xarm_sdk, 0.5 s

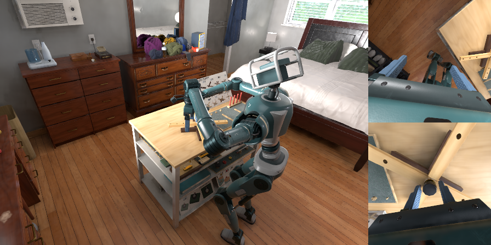R 516 -58 108, -1 -1 -100, 7 100 -1, 45. L 309 382 387, 0 0 -100, 39 -92 0, 110. Base. Camera -181 1126 978, 48 -68 -55, -81 -59 3
right.set_servo_cartesian([515.8, -58.0, 108.1, -179.5, -0.4, 176.2])
right.set_gripper_position(344)
left.set_servo_cartesian([309.3, 381.6, 387.1, 179.9, 0.1, 22.9])
left.set_gripper_position(850)
base.move(0.0, 0.0, 0.0)

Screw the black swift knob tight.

right.set_servo_cartesian([516.5, -57.6, 107.7, -179.6, -0.7, 216.5])
right.set_gripper_position(4)
base.move(0.0, 0.2, 0.0)
